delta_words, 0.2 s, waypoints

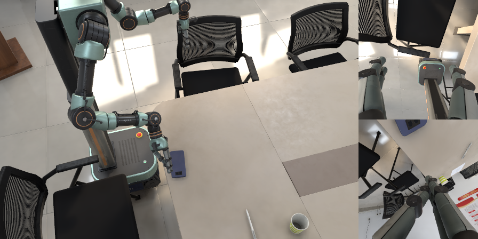R -121 1333 747, 22 69 -69, 91 -40 -11, 0, tips 0 22 143, 12 23 157, -12 23 157. L -19 1269 1601, 0 100 0, 25 0 -97, 126, tips 0 75 145, 12 -74 147, -12 -74 147. Camera 1477, -3 79 61, 100 4 0

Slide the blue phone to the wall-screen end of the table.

R right 10 down 5 away 19 tipaway 7 cw 16 tipright 9t500517488i500486498m500486498 L right 0 tipaway 0
